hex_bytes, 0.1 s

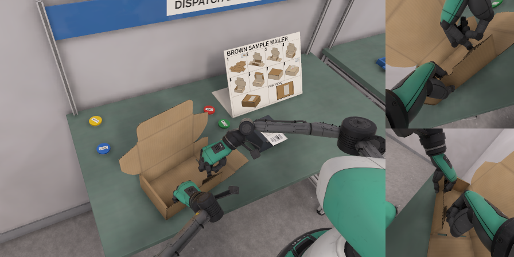R 117 886 577, -10 98 -15, -92 -15 -37, 0, tips 21 43 81, 18 46 124, 6 43 74, -10 40 66, -22 39 60. L 48 920 492, -5 99 9, 51 11 -85, 0, tips 15 -41 123, 20 -53 126, 5 -52 124, -13 -50 122, -28 -49 109. Base. Camera 1834, 5 74 67, 100 -7 0

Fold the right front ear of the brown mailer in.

8157FB804800800800FFF800800800800800800800800800800800800800800800800800800800800800FFF800800800800800800800800800800800800800800800800800800
